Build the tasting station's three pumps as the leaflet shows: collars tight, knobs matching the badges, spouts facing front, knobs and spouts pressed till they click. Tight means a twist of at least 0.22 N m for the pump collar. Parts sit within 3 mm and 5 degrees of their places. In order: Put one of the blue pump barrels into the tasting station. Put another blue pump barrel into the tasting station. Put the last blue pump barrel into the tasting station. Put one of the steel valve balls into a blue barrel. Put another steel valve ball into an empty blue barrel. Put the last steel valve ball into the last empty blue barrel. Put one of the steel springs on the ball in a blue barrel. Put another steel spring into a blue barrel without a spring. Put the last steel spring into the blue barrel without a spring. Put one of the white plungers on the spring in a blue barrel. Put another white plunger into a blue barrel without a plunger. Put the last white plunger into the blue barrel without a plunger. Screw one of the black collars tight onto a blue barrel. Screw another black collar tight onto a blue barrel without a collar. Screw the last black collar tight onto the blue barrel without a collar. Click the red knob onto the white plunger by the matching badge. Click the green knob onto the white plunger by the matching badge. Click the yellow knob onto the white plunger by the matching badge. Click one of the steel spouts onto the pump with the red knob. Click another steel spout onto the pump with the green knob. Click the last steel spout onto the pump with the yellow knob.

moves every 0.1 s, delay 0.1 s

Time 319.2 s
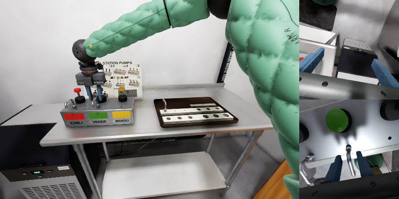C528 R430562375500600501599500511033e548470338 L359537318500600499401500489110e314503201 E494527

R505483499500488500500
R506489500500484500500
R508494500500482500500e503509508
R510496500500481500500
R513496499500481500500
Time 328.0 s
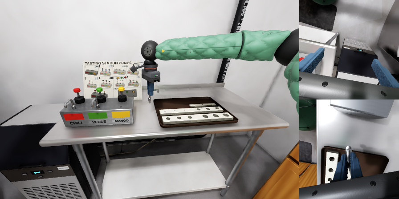C528 R495565391499600498454501589008e613502345 L358536318500600499401500489110e313503201 E494527

R483491492500518500500
R482491491501519500500e478487503
R482492491501519500500e477486502
R482492491500519500500e477488503
R482492492500519500500
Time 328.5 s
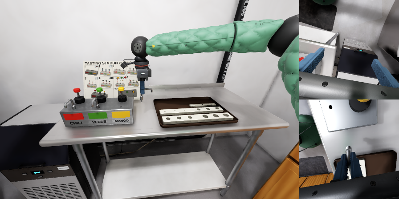C528 R484561386499600499488501599008e603495345 L358536318500600499401500489110e313503201 E494527

R483492493501519500500
R485493493501518500500
R485494492500519500500
R487495493500519500500e479489500
R487494493500518500500
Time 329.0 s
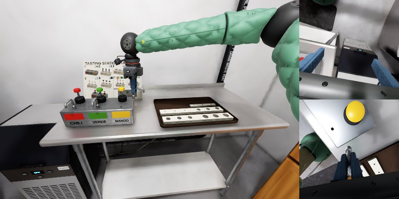C528 R474558383500600499525501597008e595488345 L358537318500600499401500489110e314503201 E494527

R487493493501518500500
R488495494501519500500
R490496494500519500500
R491496495500518500500
R491496495500518500500e482490498
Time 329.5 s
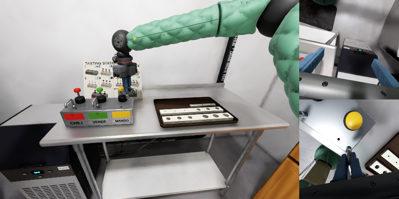C528 R467556381500600500558500582008e587481343 L358537318500600499401500489110e314503201 E494527

R491496495500519500500
R492496495501518500500
R493497495501518500500
R495498496500518500500
R496498497500518500500
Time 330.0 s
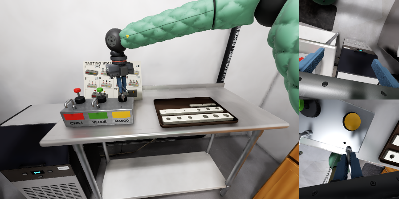C528 R461555379500600501583499556008e581475340 L358537318500600499401500489110e314503201 E494527

R496499497501518500500
R496499497501518500500e485492496
R497499497500517500500e486492496
R498500497500516501500
R499504498500515500500
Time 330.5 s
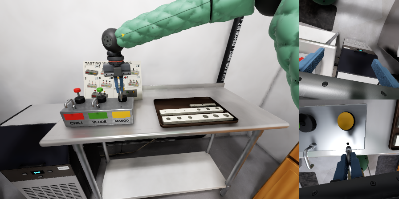C528 R459555378501600501597499525008e576469336 L358537318500600499401500489110e314503201 E494527

R500507499500510500500
R501509499
R502508499500501500500
hold
R501499499
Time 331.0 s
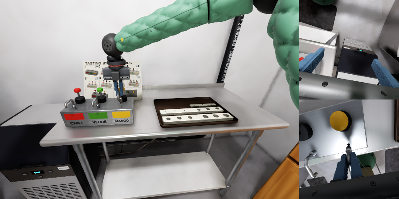C528 R458560378501600500600499509008e574469336 L358537318500600499401500489110e314503201 E494527

hold
hold
R501503499501500501500
R501507499
R502507499
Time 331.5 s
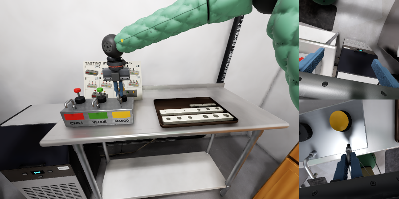C528 R458561378500600501600500509008e574469336 L358537318500600499401500489110e314503201 E494527

R502506499
R501505499
R501504498
R501502498
hold
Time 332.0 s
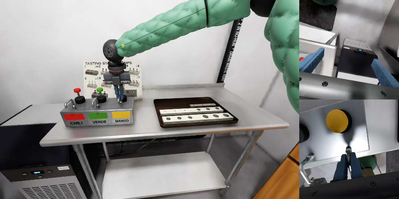C528 R458565378500600501600500509008e574470337 L358537318500600499401500489110e314503201 E494527

hold
hold
R501502499
R501505499
R501506499
R501505500
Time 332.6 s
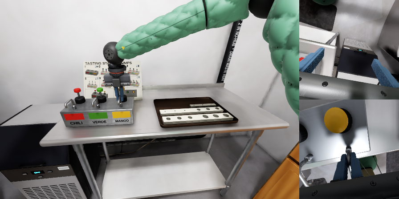C528 R458567378500600501600500509008e573471338 L358537318500600499401500489110e314503201 E494527

R502503500
R501502499
hold
hold
R501503499500500500540
R501503499500500500540
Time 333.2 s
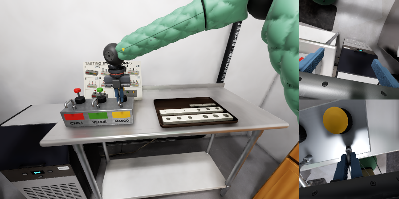C528 R458568378500600501600500509008e573471338 L358537318500600499401500489110e314503201 E494527

R501503499500500500540
hold
R502497499
hold
R502491499
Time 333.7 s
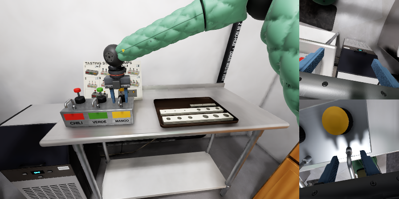C528 R458569378500600501600500509050e573471338 L358537318500600499401500489110e314503201 E494527

R501479499e496496496
R503470499e499493493
R507467499e503494494
R517469502
R529473504
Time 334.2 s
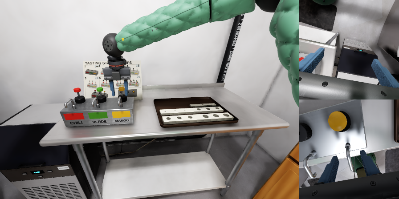C528 R460556378500600501600500509050e578467333 L358536318500600499401500489110e314503201 E494527

R539477506
R545480507
R543485506e529502492
R536489505e521502494
R526492503
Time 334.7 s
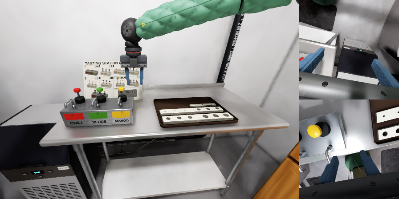C528 R479546382500600501600500509050e593466328 L358536318500600499401500489110e314503201 E494527

R517495502
R511497501
hold
hold
hold
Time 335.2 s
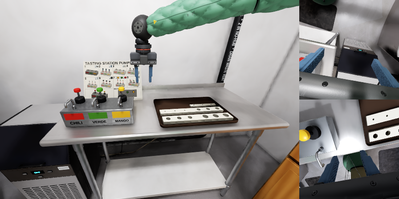C528 R487544383500600501600500509050e601467326 L358537318500600499401500489110e313503201 E494527

hold
hold
hold
hold
hold
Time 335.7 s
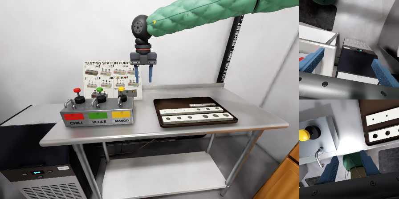C528 R487544383500600501600500509050e600467326 L358536318500600499401500489110e314503201 E494527

hold
hold
hold
hold
hold
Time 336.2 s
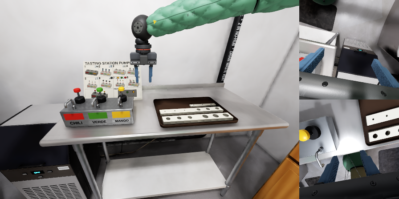C528 R487544383500600501600500509050e600467326 L358536318500600499401500489110e314503201 E494527

done
